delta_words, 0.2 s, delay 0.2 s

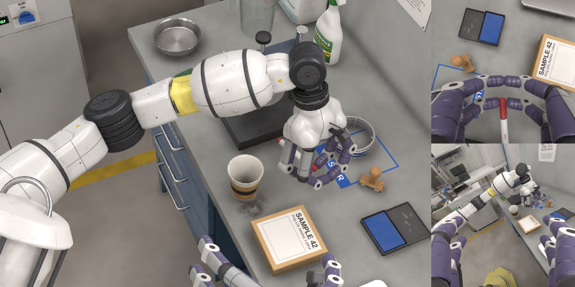R 86 1099 558, -18 48 86, 95 32 2, 202, tips 29 -117 235, 29 116 235, -29 116 235, -29 -116 235. L 270 1454 998, 19 95 -26, -80 0 -60, 0, tips 29 12 209, 29 -8 209, -29 -20 209, -29 19 209. Camera 1519, 0 80 60, 100 0 0

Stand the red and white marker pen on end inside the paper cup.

R right 0 L left 4 up 25 tipnear 3 ccw 2 tipright 2 open 1t500494496i500511493m500511494r500489495
